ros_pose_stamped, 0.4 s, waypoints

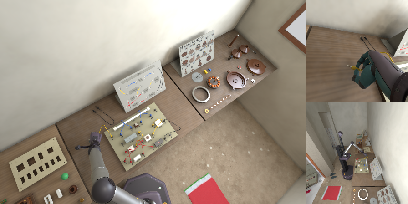R 608 244 40, 8 25 -97, 96 -28 0, 1, tips 17 34 107, 19 54 109, 7 45 63, -10 43 56, -22 42 51. Base. Camera 276 1 1323, 35 -21 -91, -31 -95 9
pose: {position: {x: 0.6083, y: 0.2436, z: 0.0401}, orientation: {x: -0.794, y: -0.594, z: -0.105, w: 0.076}}
gripper: {position: 0.0006}
thumb: {thumb_x: 0.0172, thumb_y: 0.0338, thumb_z: 0.1068}
index: {index_x: 0.0187, index_y: 0.0540, index_z: 0.1091}
middle: {middle_x: 0.0067, middle_y: 0.0450, middle_z: 0.0626}
ring: {ring_x: -0.0097, ring_y: 0.0428, ring_z: 0.0561}
little: {little_x: -0.0218, little_y: 0.0422, little_z: 0.0512}
base: {forward: 0.0000, left: 0.0000, turn_left: 0.000}

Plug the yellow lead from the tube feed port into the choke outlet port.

pose: {position: {x: 0.5898, y: 0.2370, z: 0.0602}, orientation: {x: -0.773, y: -0.634, z: 0.008, w: -0.015}}
gripper: {position: 0.0000}
thumb: {thumb_x: 0.0184, thumb_y: 0.0418, thumb_z: 0.1029}
index: {index_x: 0.0209, index_y: 0.0439, index_z: 0.1032}
middle: {middle_x: 0.0067, middle_y: 0.0450, middle_z: 0.0625}
ring: {ring_x: -0.0098, ring_y: 0.0429, ring_z: 0.0559}
little: {little_x: -0.0218, little_y: 0.0422, little_z: 0.0502}
base: {forward: -0.0001, left: 0.0000, turn_left: 0.000}
